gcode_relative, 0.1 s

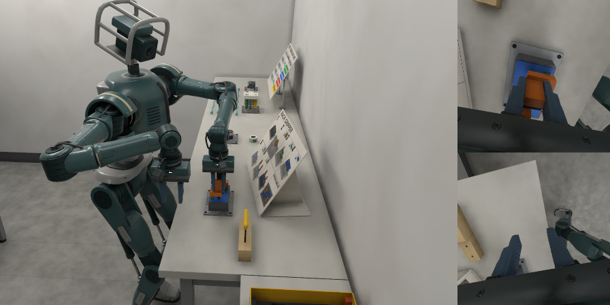R 343 -379 183, 0 0 -100, -97 -25 0, 39. L 415 -143 98, 1 0 -100, -97 -25 0, 23. Base. Camera 793 -1294 851, -25 86 -45, 96 29 2

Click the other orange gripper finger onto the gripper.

T2 G91 G1 X0.0 Y0.0 Z-1.4 A0.0 B0.0 C0.0 S0.0
